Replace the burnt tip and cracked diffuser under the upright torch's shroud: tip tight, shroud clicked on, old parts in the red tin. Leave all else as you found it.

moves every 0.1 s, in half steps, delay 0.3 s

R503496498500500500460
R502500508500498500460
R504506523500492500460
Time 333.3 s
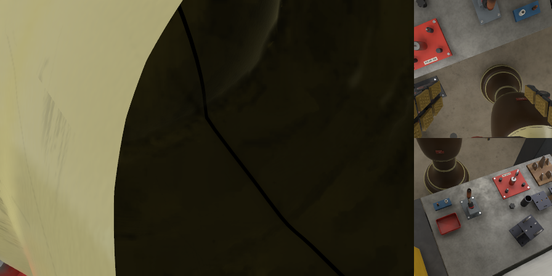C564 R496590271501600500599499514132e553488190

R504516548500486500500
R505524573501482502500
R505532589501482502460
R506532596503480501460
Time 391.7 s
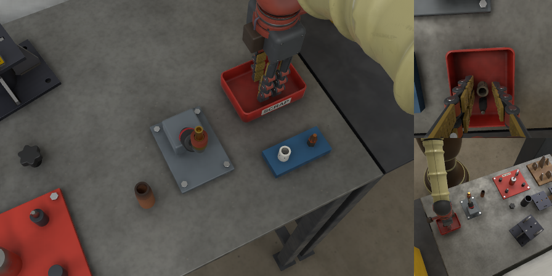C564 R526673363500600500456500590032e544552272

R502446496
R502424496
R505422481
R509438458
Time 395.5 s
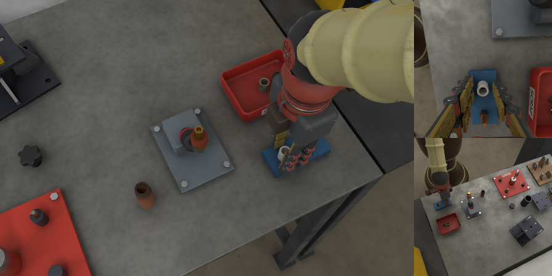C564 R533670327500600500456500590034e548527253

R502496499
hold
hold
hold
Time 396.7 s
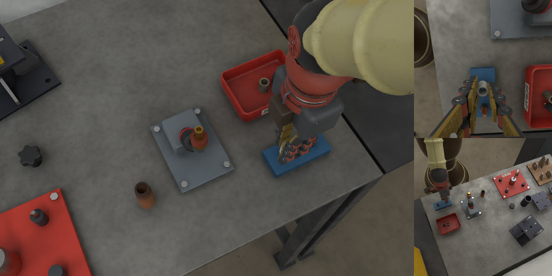C564 R533662327500600501456499590017e548523250

R461398497
R434422493
R409450489498500501500
R395474488
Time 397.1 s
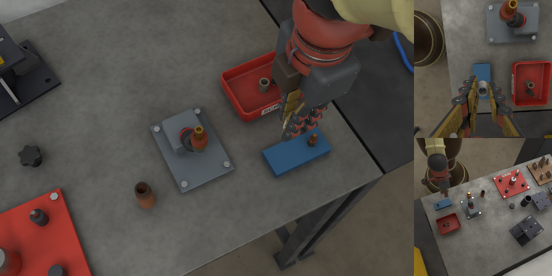C564 R530640326500600501456499590017e550513241

R395490488
R409502489
R432514490
R459520493
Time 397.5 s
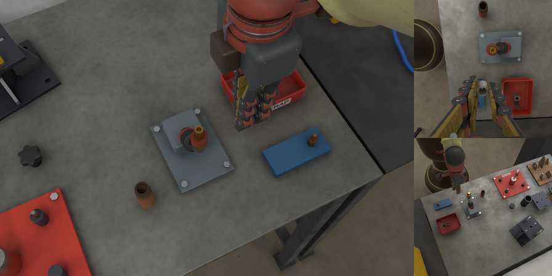C564 R511631325501600500456500590017e543511238

R484524495
R498516497
hold
hold
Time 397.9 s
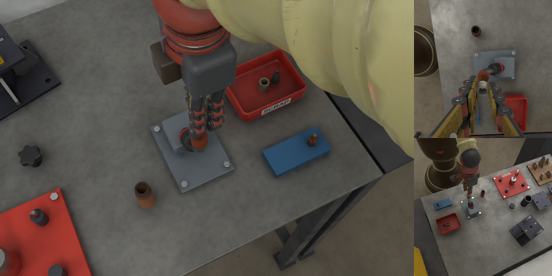C564 R498635324501600500456500590017e536514239

hold
R502500499
R500504500
R502508499
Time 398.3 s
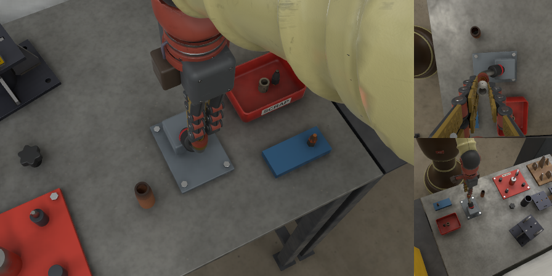C564 R498636324500600500456500590017e535515240

R501508497
R502508496
R502496496
hold
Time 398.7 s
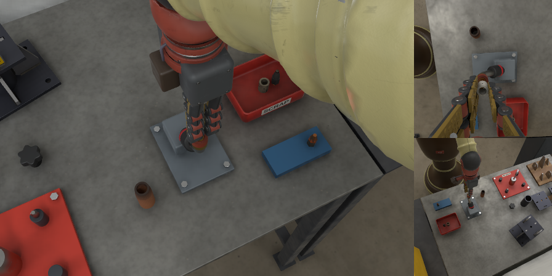C564 R498638324500600500456500590017e535515240

hold
hold
R503496498
hold
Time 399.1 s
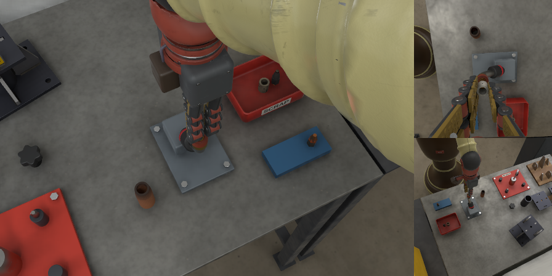C564 R498638324500600500456500590017e535515240

hold
R503496498
hold
R503500498
R503504498
R503508498
R503508498
R503506498
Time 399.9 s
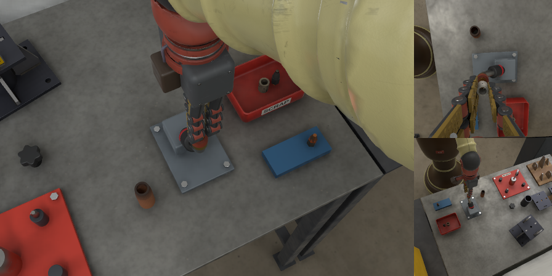C564 R498638324500600500456500590017e535515240

R502506499
R501506497
R503496498
hold
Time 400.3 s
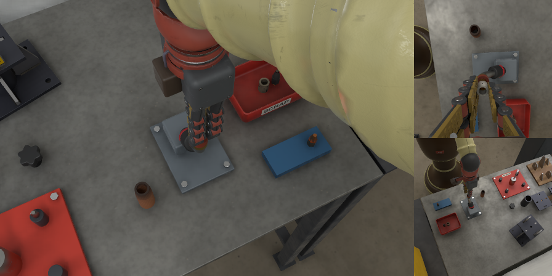C564 R498640324500600500456500590017e535516241

hold
hold
hold
hold
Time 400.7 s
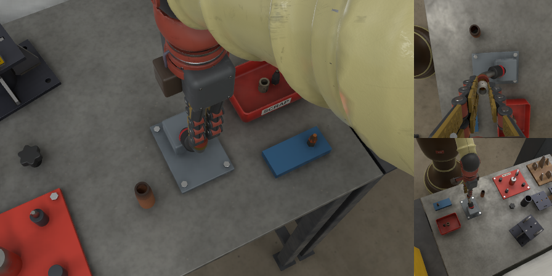C564 R498640324500600500456500590017e535516241

R501498497
R501500497
R501502497
hold
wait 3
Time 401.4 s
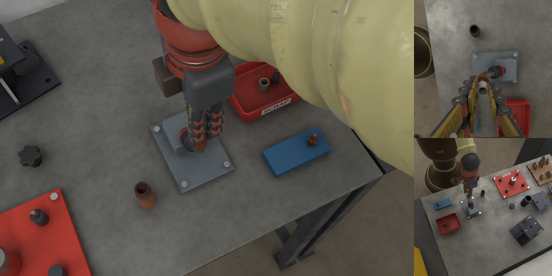C564 R498640324500600500456500590017e535516241

R502504496
R501502497
hold
R499502498
R502502499
R504502500
R502498496
hold
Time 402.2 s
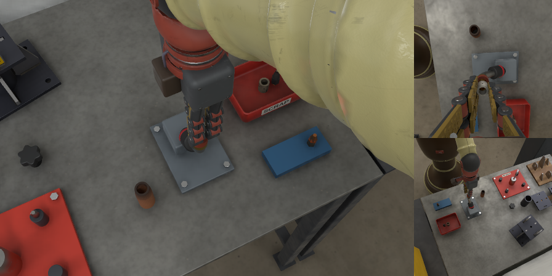C564 R498640324500600500456500590017e534517241

R501498497
R502500499
R502502499
R502502496
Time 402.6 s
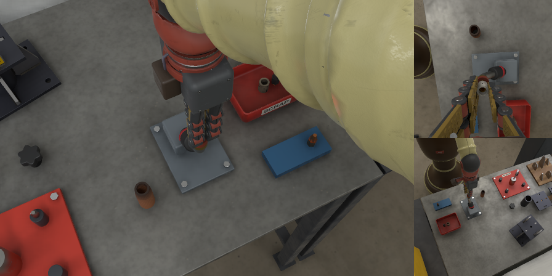C564 R498641324500600500456500590017e534517241

R502502496500500500500
R501502497
R502502499
R502502499
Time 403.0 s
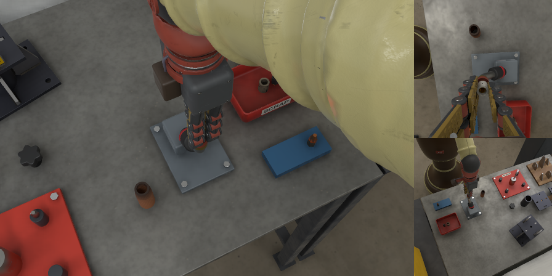C564 R498642324500600500456500590017e534517242

R503502498499500498500
R503502498
R501502497
R502504496
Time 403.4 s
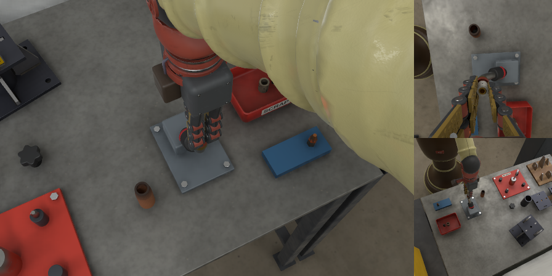C564 R498644324500600500456500590017e534518242

R502506496
hold
hold
hold
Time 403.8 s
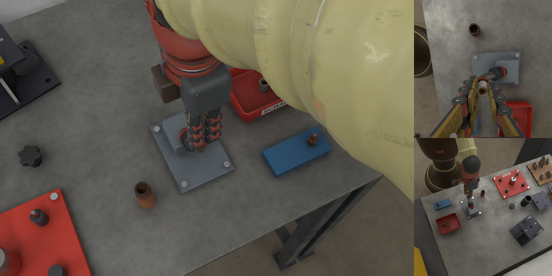C564 R498644324501600500456501590017e533518243

R503504498
hold
R502496499
hold
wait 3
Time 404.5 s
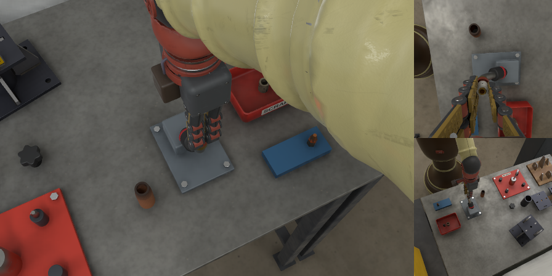C564 R498644324501600499456501590017e533518243

R502498499501500502514
hold
hold
hold
R502496496
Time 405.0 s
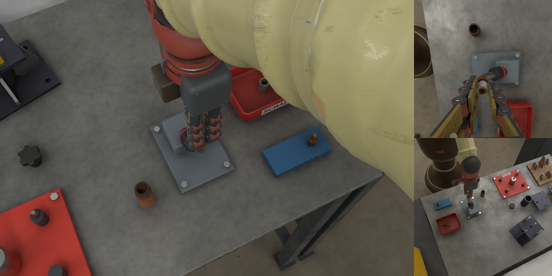C564 R498644324501600499456501590017e533518243

hold
R502488496
R503472498
R506452499
